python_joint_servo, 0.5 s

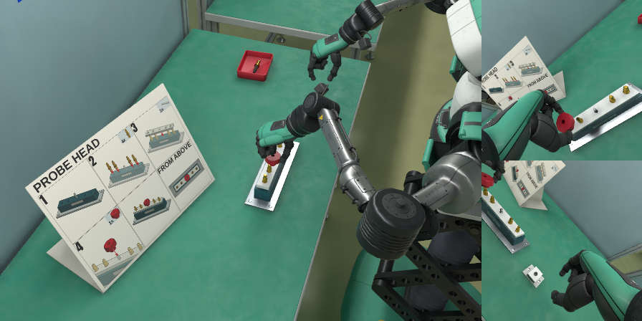R joints 102 64 -84 128 -110 70 -132, 467 -140 142, 0 0 -100, 94 34 0, 19, tips 15 23 124, 15 71 126, 6 43 74, -10 41 66, -21 39 59. L joints 125 68 -110 127 66 -72 68, 486 213 133, 0 0 -100, -100 -7 0, 20, tips 15 -22 124, 16 -70 125, 6 -45 63, -10 -42 56, -22 -42 51. Torso joints 220. Base. Camera 203 1074 1036, 28 -64 -71, -92 -40 0
right.servo_j([1.779, 1.123, -1.461, 2.239, -1.917, 1.221, -2.309])
right.gripper.move(0.019)
right.move_thumb(0.015, 0.023, 0.124)
right.move_index(0.015, 0.071, 0.126)
right.move_middle(0.006, 0.043, 0.074)
right.move_ring(-0.010, 0.041, 0.066)
right.move_little(-0.021, 0.039, 0.059)
left.servo_j([2.181, 1.185, -1.924, 2.225, 1.152, -1.251, 1.191])
left.gripper.move(0.020)
left.move_thumb(0.015, -0.022, 0.124)
left.move_index(0.016, -0.070, 0.125)
left.move_middle(0.006, -0.045, 0.063)
left.move_ring(-0.010, -0.042, 0.056)
left.move_little(-0.022, -0.042, 0.051)
torso.move(0.220)
base.move(0.000, 0.000, 0.000)

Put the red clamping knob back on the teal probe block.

right.servo_j([1.782, 1.122, -1.459, 2.240, -1.914, 1.224, -2.308])
right.gripper.move(0.018)
right.move_index(0.015, 0.070, 0.125)
right.move_middle(0.006, 0.044, 0.074)
left.servo_j([2.136, 0.943, -1.930, 2.152, 1.115, -1.248, 1.381])
left.gripper.move(0.005)
left.move_thumb(0.016, -0.037, 0.121)
left.move_index(0.017, -0.056, 0.123)
left.move_middle(0.006, -0.044, 0.064)
left.move_ring(-0.011, -0.043, 0.055)
left.move_little(-0.021, -0.042, 0.052)
torso.move(0.219)
